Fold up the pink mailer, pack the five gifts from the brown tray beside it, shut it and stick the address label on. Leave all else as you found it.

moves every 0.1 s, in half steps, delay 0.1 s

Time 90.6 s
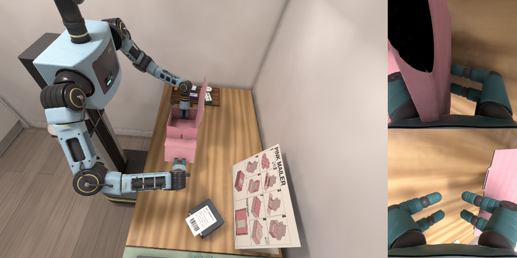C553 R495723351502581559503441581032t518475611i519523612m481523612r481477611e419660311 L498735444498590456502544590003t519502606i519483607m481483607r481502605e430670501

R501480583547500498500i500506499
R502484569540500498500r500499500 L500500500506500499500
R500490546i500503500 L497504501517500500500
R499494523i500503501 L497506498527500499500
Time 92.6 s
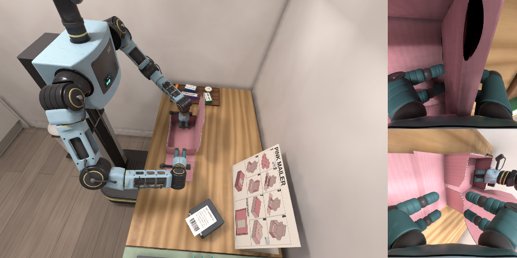C553 R495719366502562579502421562040t518472612i519528612m481528612r481472612e420665318 L498740444501597524502476597004t519502607i519483607m481482607r481502608e444670483

R496488463480502501500 L497512501494502501500t500498499i500503499m500503499r500497498
R490476426460502502500 L498512496483502503500t500501500i500498500m500498500r500501500
R489472396443502502500 L497512493474502502500t500503500i500496501m500496501r500502500
R488474383436502502500 L497512493472502503500t500504500i500495501m500495501r500504500
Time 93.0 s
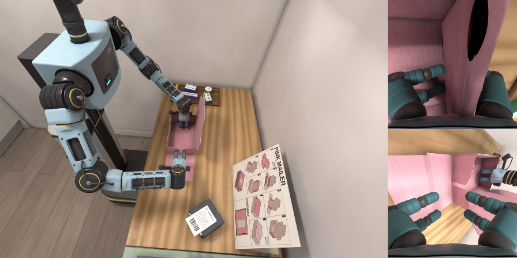C553 R494717359503571570503430571040t518472612i519528612m481528612r481472612e419663315 L498740444501598520503480598007t519505608i519482606m481482607r481504608e443670484

R490488380435502504500 L497512491469502503500t500513500i500493503m500493503r500514500
R492506381435500504500 L498512492469502503500t500513501i500492505m500492505r500515500
R493534396440500503500 Lt500512501i500491506m500491506r500514500
R495554419447500503500 L497512501487500501500t500503501i500491506m500491506r500504501
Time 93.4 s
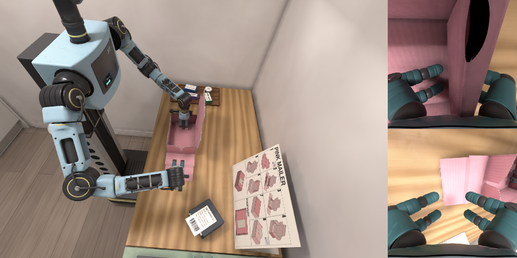C553 R493716338502592540504460592040t518472612i519528612m481528612r481472612e417655305 L498740442500600504504496600023t519517608i519478608m481478608r481517608e441670488

R497548452464500502500 Li500490505m500490505r500499500
R499528477 Lt500498500i500490505m500490505r500497500
Li500489505m500489505
Lt500499500i500489506m500489506
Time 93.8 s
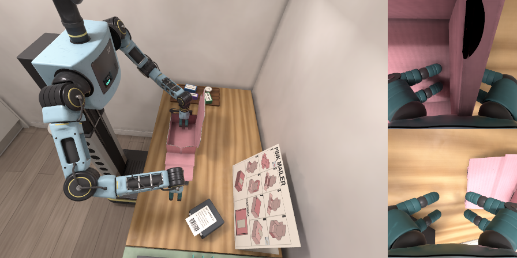C553 R492723329501598522505478598040t518472612i519528612m481528612r481472612e418654304 L498740441501600501504499600026t519518609i519476609m481476609r481519609e440670489

Li500489506m500489506
R501500503 Li500489506
L497516505m500490505
hold
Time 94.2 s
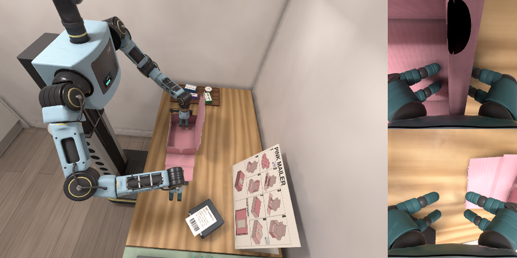C553 R492724329501598521505479598040t518472612i519528612m481528612r481472612e418654305 L498740441501600500504500600028t519518609i519473611m481473611r481518609e440670489

Lm500491504
hold
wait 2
Lm500492503
Li500492503
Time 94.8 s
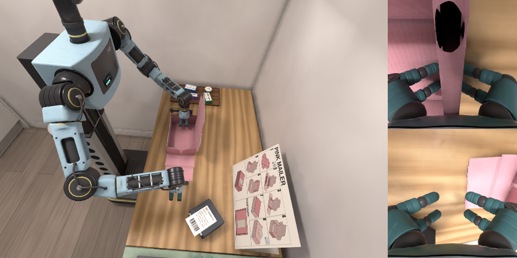C553 R492724329501598521505479598040t518472612i519528612m481528612r481472612e419654305 L498740441501600499504501600029t519518609i519473611m481473611r481518609e440670489

hold
hold
Lm500493503
Li500493503
hold
hold
hold
Li500493502m500494502
hold
hold
Li500494502
hold
hold
Lm500494502
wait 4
Lm500495502
hold
hold
hold
Lm500495501
Li500495501
hold
hold
R499500494 L497514505t500495500i500501499m500501499r500495500
R500500486503500499500 Li500503498m500503498
R500500478504500501500 L495514507t500495500
R500498476506500499500 Lt500495500i500504499m500504499r500495500
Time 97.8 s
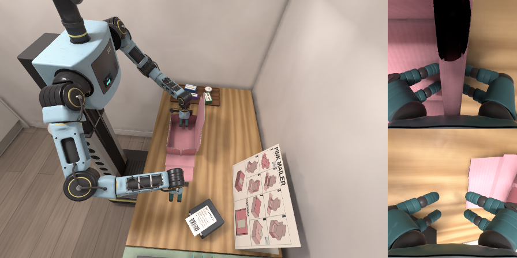C553 R492724327501597522505478597040t518472612i519528612m481528612r481472612e418653304 L498740442501600500504500600022t519513609i519475609m481475610r481514609e440670489

R500498483 Lt500495500i500505499m500504499r500495500
L495512504t500495500i500505500m500505500
Lt500501500i500505500m500505500r500495500
L496510502499500502500i500505500m500505500r500501500
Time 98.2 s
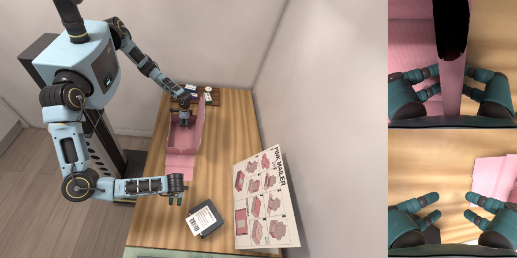C553 R492724324501597524504476597040t518472612i519528612m481528612r481472612e418653303 L498740442501600500504500600013t519509610i519480609m481479609r481510609e440670489

L496498502i500505500m500505500
L496486502496500502500i500505500m500505500
L496480502483500500500i500505500m500505500
L496480502467500502500i500505500m500505500
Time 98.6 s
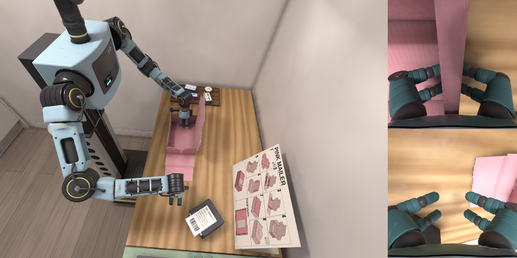C553 R493724324501597524505476597040t518472612i519528612m481528612r481472612e418653303 L498739442500600499504501600010t519511609i519485609m481485609r481511609e440670490

L497482505456500501500i500501500m500505500
R496498502500500500500 L498484503450500502500m500501500
L499486504447500503500t500495497i500506495m500506495r500493495e468504529
L501488503450500502500t500491493i500513490m500511490r500487490
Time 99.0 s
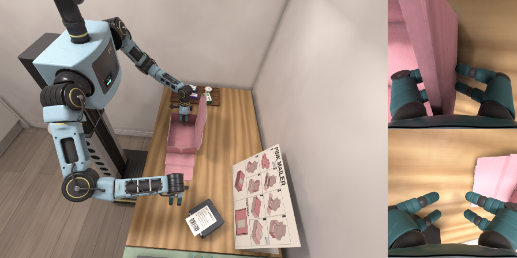C553 R492724325501597524505476597040t518472612i519528612m481528612r481472612e417653303 L498736442499597476504524597009t519512609i519487610m481488610r481512609e436670496

L501492503466500501500t500490492i500516487m500515486r500484487
L499494502481500499500r500486489
Lt500492494m500514488r500487490
Li500513490
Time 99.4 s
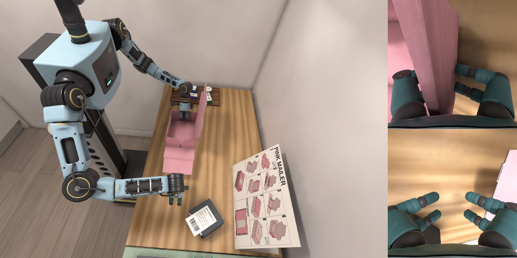C553 R493724325501597524505476597040t518472612i519528612m481528612r481472612e418653303 L498734441498591458504542591004t519509607i519489608m481489608r481509607e431671499

hold
hold
hold
hold
L498500503497500501500
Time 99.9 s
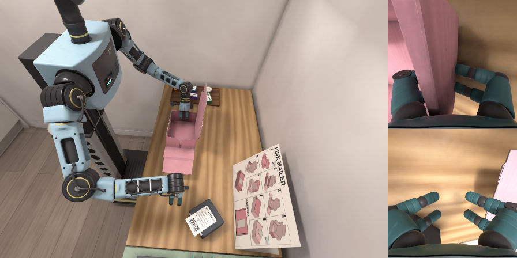C553 R493724325501597524505476597040t518472612i519528612m481528612r481472612e418653303 L498735441498591458504542591004t519509607i519489608m481489608r481509607e431671499

hold
hold
hold
R499502504513500499500 L497498501486500500500
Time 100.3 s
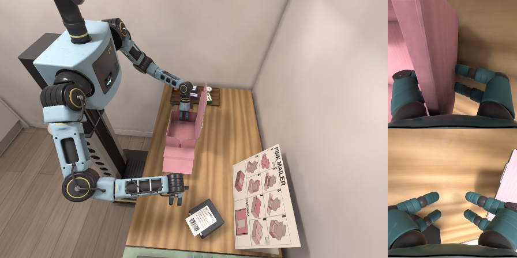C553 R492724325501597524505476597040t518472612i519528612m481528612r481472612e418653303 L498735442498590457504543590004t519509607i519489608m481489608r481509607e431671499

R499506509526500498500 L498498503470500501500
R499508512536500498500 L498498503460500502500
R499510512537500499500 L498498503457500502500
R498510511537500499500 L499496502468498500500
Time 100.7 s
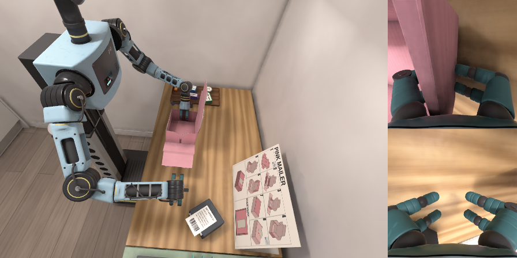C553 R493725326501593537504463593040t518472612i519528612m481528612r481472612e418654304 L498734441497583444504556583004t519509607i519489608m481489608r481509607e430671499

R498510511536500498500 L499498502
R497506508526500498500
R498502506514500497500
hold
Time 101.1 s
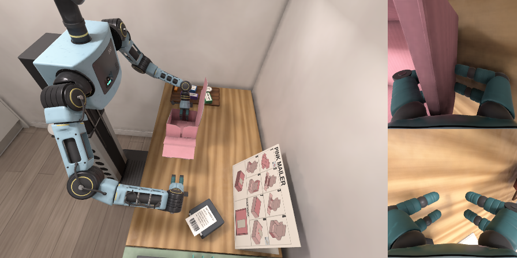C553 R493726328502584554504446584040t518472612i519528612m481528612r481472612e419656307 L498734441497577436503564577004t519509607i519489608m481489608r481509607e429671499

hold
hold
L499498502
hold
hold
L499498502
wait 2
R500498536513500499500 L499498502t500493496i500513489m500514488r500487491
R502498572527500499500
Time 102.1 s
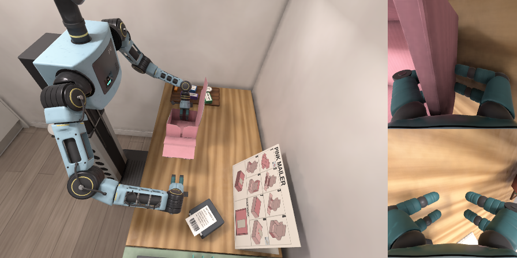C553 R493726328502584554504446584040t518472612i519528612m481528612r481472612e419657307 L498734441497577436503564577004t519509607i519489608m481489608r481509607e429671499

R503498602537500499500
R504496612540500498500
R503490613536500498500
R503482613530500499500 L497498501500500500500
